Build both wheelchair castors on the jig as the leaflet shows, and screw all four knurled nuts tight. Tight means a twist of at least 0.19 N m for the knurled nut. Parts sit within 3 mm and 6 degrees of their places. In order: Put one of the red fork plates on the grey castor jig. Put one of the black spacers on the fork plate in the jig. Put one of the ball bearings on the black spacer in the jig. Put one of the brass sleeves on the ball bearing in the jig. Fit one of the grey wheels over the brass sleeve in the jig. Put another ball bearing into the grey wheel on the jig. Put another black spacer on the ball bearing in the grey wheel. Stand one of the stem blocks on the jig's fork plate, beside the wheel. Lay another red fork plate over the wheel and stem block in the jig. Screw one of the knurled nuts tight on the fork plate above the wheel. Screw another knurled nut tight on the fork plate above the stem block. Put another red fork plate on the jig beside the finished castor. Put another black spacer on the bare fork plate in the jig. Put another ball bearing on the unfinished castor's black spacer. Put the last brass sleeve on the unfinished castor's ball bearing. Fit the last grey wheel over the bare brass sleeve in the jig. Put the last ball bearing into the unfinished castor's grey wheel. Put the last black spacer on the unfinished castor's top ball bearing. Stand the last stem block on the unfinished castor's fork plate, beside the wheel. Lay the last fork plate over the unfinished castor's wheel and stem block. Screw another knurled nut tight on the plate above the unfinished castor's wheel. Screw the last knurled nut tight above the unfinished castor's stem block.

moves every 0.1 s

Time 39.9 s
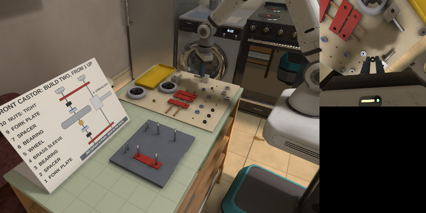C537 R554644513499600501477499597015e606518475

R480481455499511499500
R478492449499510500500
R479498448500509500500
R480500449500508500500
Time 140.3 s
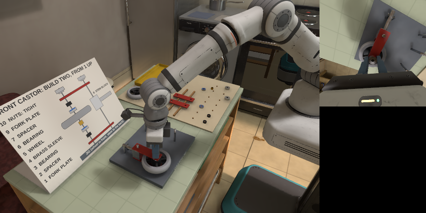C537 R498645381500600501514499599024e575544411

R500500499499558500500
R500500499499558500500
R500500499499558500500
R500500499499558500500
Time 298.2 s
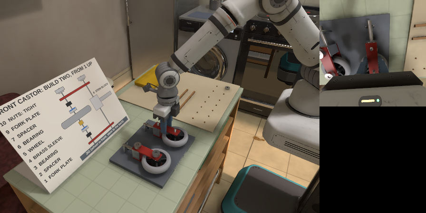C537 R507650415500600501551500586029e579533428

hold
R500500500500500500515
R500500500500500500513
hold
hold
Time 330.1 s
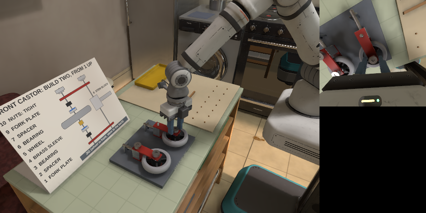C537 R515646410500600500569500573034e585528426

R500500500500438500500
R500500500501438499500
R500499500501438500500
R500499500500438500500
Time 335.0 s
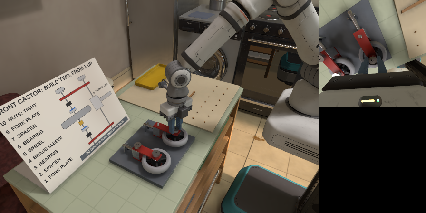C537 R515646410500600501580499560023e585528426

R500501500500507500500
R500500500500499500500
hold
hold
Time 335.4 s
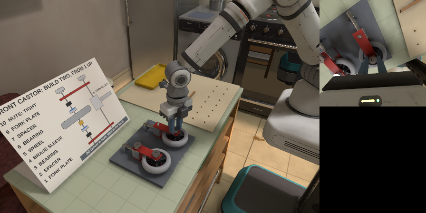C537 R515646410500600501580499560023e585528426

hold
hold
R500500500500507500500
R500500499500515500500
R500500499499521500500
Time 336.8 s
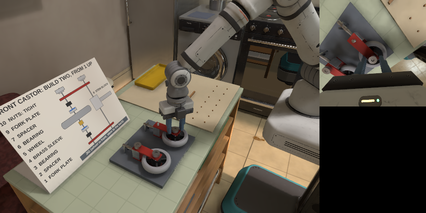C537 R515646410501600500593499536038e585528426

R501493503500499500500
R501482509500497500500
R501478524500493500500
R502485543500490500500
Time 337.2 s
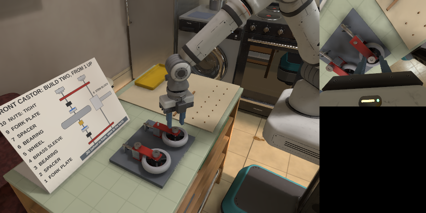C537 R516641414500600500592500540038e588525429

R504495556500488500500
R505500559500486500500
R505502557500486500504
R504503556500486500500
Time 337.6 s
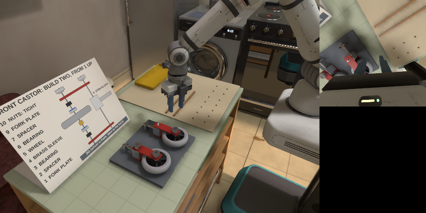C537 R517640437500600500583500556041e589523440

R503503557500486500500
R504503558501485500500
R506503558501485500500
R507503558501485500500
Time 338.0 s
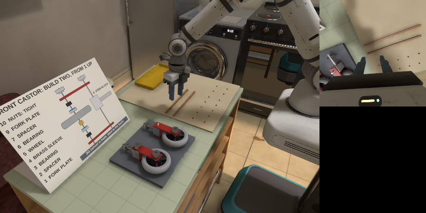C537 R519641461500600500569500572042e589523451

R508503558500486500500
R508504559501486500503
R508504560501486500500
R507504559501485500496
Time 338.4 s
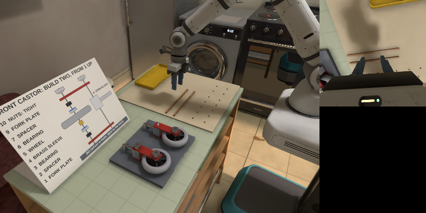C537 R521643485500600500553500585045e590525462

R506504558500486500500
R506504558500486500500
R506503558501486500500
R506502558501485500500
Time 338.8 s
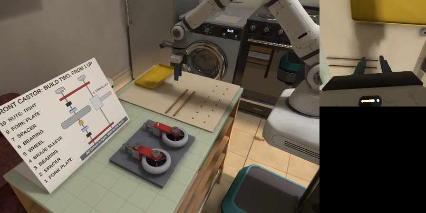C537 R524644509500600500535500594040e589530475

R506503558501485500500
R505504557500486500500
R505504557500486500500
R506504557501486500500
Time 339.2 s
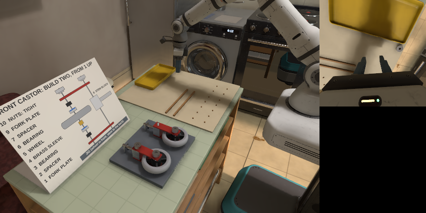C537 R525646532500600500515500599040e589537487

R507505554501488500500
R505509547501492500500
R502511537
R501510525
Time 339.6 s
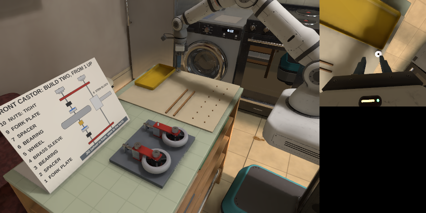C537 R527649552500600500503500600040e589547497

R501505515
hold
R500500501
R500500500
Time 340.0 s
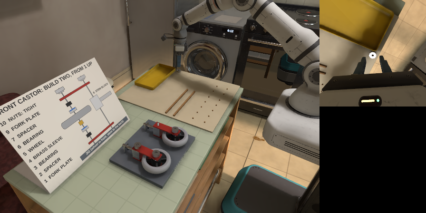C537 R527651556500600501503499600040e588549500

hold
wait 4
R501504500
R502511499
R503518499
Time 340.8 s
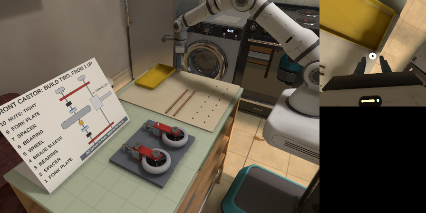C537 R528654556500600501503499600040e588550500

R502520500
R502518500
R501514500
R500509500500499500475
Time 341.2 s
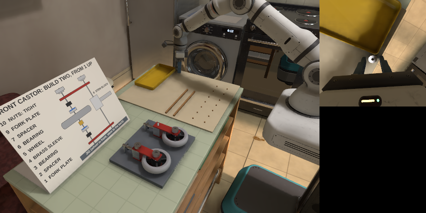C537 R529660556500600501503499600040e587553501

R500504500
R500501500500500500500
hold
hold
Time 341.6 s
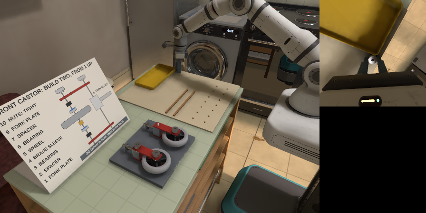C537 R528661556500600501503499600025e587554502

hold
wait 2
R500487500500498500500
R499472499500496500500
R498457493500491500500
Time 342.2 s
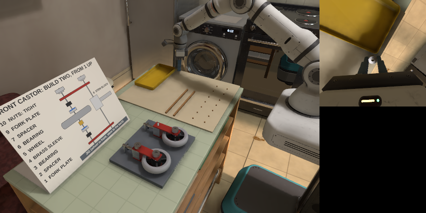C537 R528656556500600501500499600024e588551501

R497452485500486500500
R496457473500482500500
R494467462500481500500
R490482453499482500500
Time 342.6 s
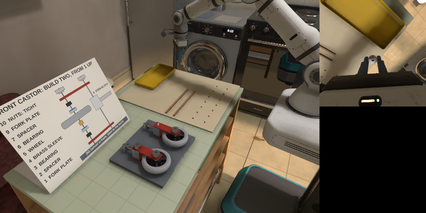C537 R527640546500600501477499597024e591539492

R486492449499484500500
R485498447499485499500
R485499445500485500500
R487499443500485500500
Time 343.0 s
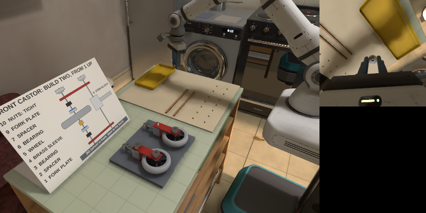C537 R521637525500600501456499590024e589533481

R489500442500485500500
R490500444499485500500
R490500446499485500500
R489499446500485500500
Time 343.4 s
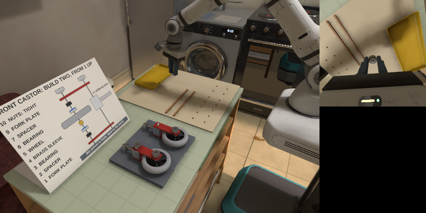C537 R517638502500600500438500579024e588529470

R488500444500485500500
R487500443500485500500
R488502444499485500500
R488501444499485500500
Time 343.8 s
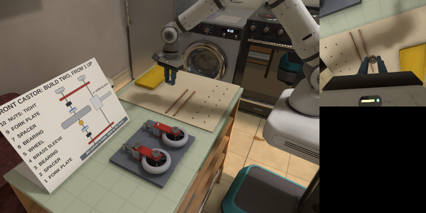C537 R512638479500600501423499564024e586527459

R488500445499485500500
R489499444500485500500
R489500445500485500500
R489500446500485500500
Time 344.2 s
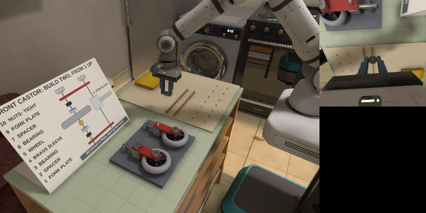C537 R507638456500600501411500546024e584527448

R488501447499485500500
R488501446499485500500
R489502447499486500500
R490505452500489500500
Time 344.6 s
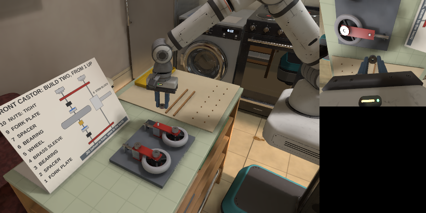C537 R503638434500600500403500526024e581530438

R491508460500493501500
R494508472
R497506482
R499503491499500500500
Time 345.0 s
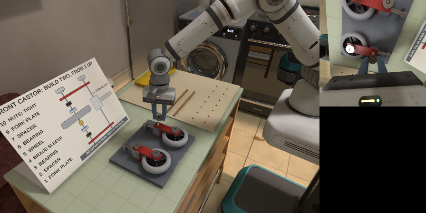C537 R500642421499600501402499520024e579533432

hold
hold
hold
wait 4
R499500500
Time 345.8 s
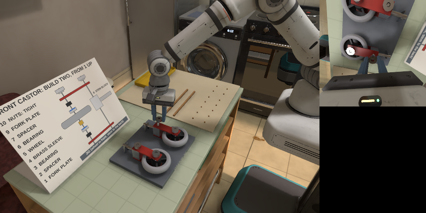C537 R500642420500600500402500520024e578534431

R498502499
R497504499
R498505499
R499505499
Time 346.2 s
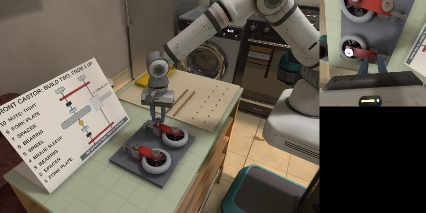C537 R499643420500600500402500520024e577535431

R500505500
R501506500
R501506500
R500504500
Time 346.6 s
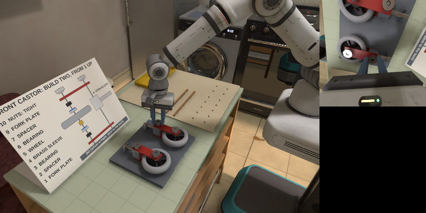C537 R499645420499600500402499520024e577536431

R500499500
hold
hold
hold
hold
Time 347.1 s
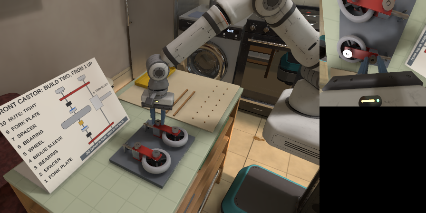C537 R499645420500600500402500520024e576536431

R501500500500523500500
R501500500500546500500
R501500500500557500500
R501500500500558500500
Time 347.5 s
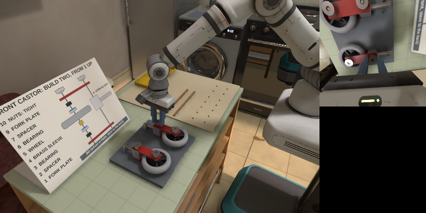C537 R499645420499600500424499565024e577536431

R501500500500558500500
R501500500500558500500
R500500500499558500500
R500500500499559500500
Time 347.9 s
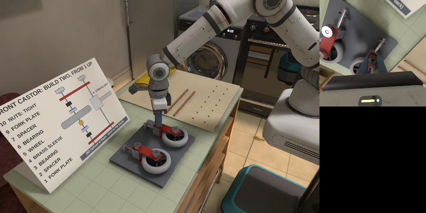C537 R499646420500600500495500600024e577536431

R500500500500559500500
R499500500500558499500
R499500500499558500500
R499500500500558500500
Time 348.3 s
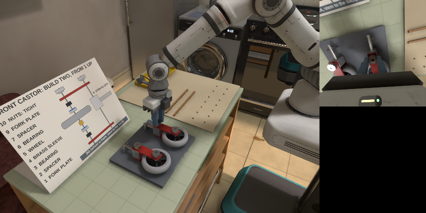C537 R500646420501600500570500571024e576536431

R499500500500559500500
R499500500500559500500
R500500500500558500500
R500500500500558500500
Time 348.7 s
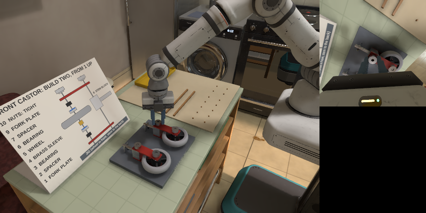C537 R499646419501600500600499497024e576536431

R500500500500558500500
R500500500500558500500
R500500500500558500500
R500500500500555500500
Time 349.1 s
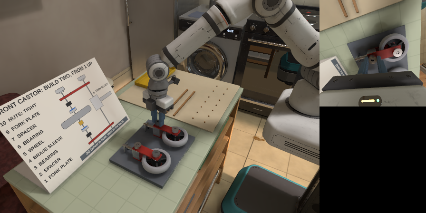C537 R499646419500600499566499425024e576536431

R500500500500536500500
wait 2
R501500500500500500500
hold
R501500500500500500514
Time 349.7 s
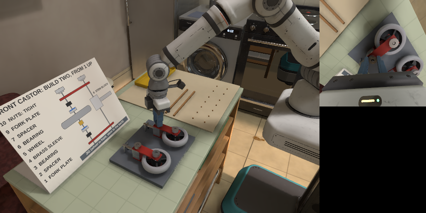C537 R499646419500600499540500408024e576536431

R501500500500499500510
R501500500500493500500
R500500500500473500500
R500499500500452500500
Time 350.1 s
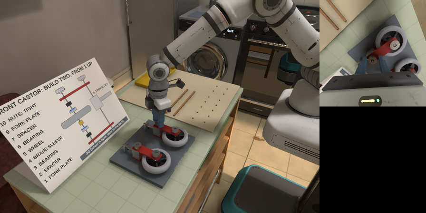C537 R499646419500600499553500415034e576536431

R500499500500440500500
R500499500500438500500
R500500500500438500500
R500500500500438500500
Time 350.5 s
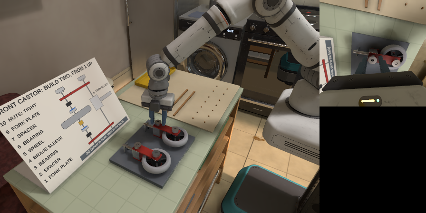C537 R499646419500600500599500484034e576536431

R500500500500438500500
R501500500500438500500
R501500500500438500500
R500500500500438500500
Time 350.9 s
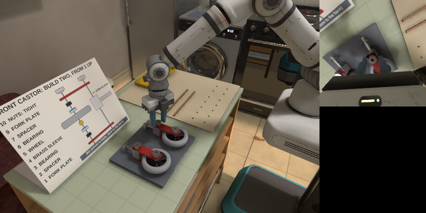C537 R500646420500600500575500566034e576536431

R500500500500438500500
R500500501500438500500
R500500501500438500500
R500499501500438500500
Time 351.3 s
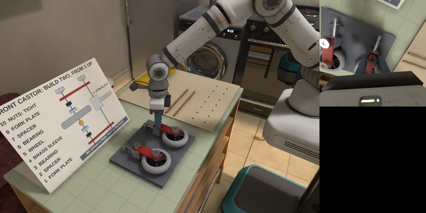C537 R500646420500600500498500600034e576536431

R500500500500438500500
R500499500500438501500
R500500500500438501500
R500500500500438500500
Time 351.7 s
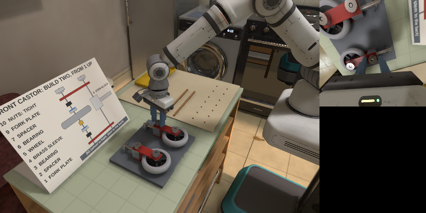C537 R499646420499600500422500563034e577536431

R500500500500438500500
R500500500500438500500
R501500500500438500500
R500500500500438500500
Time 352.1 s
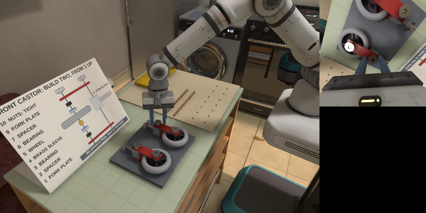C537 R499646420500600500402500480034e576536431

R500500500500438501500
R500499500500438501500
R500499499500438501500
R500499499500441500479
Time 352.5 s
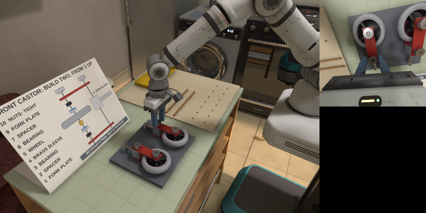C537 R499646420500600499452499412034e576536431

R500500500500460500500
R501500500500485500500
R501500500500519500500
R501500500500546500500
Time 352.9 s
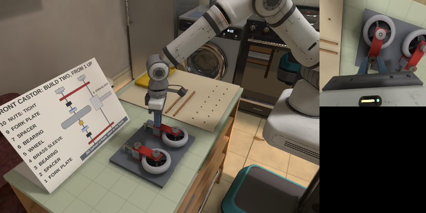C537 R499646420500600499476499403025e576536431

R501500500500560500500
R501500500500563500500
R501500500500564500500
R501500500500564500500
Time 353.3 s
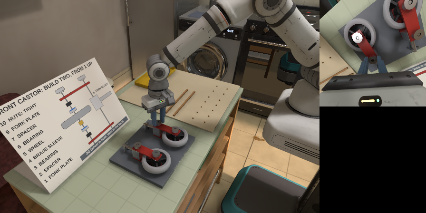C537 R499646420499600500411499455025e577536431

R501500500500563500500
R501500501500563500500
R501501501500563500500
R501501501500563500500
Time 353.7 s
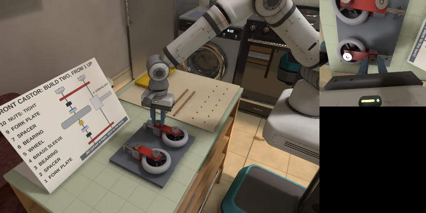C537 R499646420499600500409499541025e577536431

R502501501500564499500
R502501501499564500500
R502501501499563500500
R502501501499563499500
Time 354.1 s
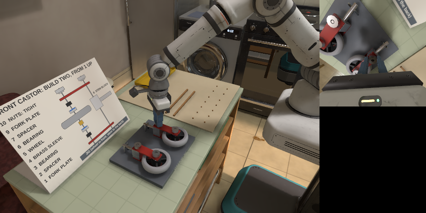C537 R499646420499600500474500597025e577535431

R501501501500563498500
R501501500499564499500
R501501500499564499500
R501501500500563500500
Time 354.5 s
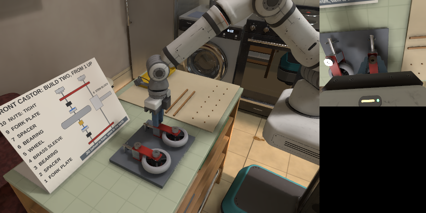C537 R499646420500600500559500581025e576536431

R501501500500563500500
R501501500500563500500
R501501500499563500500
R501501499499563500500
